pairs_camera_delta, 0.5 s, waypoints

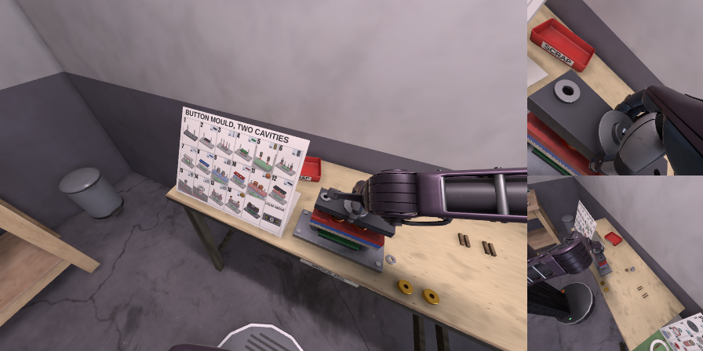R 220 83 473, 0 70 72, 41 -66 63, 48, tips 14 9 105, 18 69 105, 3 70 105, -10 69 102, -23 65 91. Base. Camera 559, 0 -69 -72

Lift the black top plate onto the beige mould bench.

position x=+0 y=-10 z=-11 rotation rx=+0.0 ry=+0.0 rz=+0.0 grip=-15 thumb thumb_x=+0 thumb_y=+44 thumb_z=-16 index index_x=-1 index_y=-27 index_z=-6 middle middle_x=+1 middle_y=-14 middle_z=-3 ring ring_x=+1 ring_y=-4 ring_z=-1 little little_x=+0 little_y=-3 little_z=+0 | base forward=+0 left=+0 turn_left=+0.0
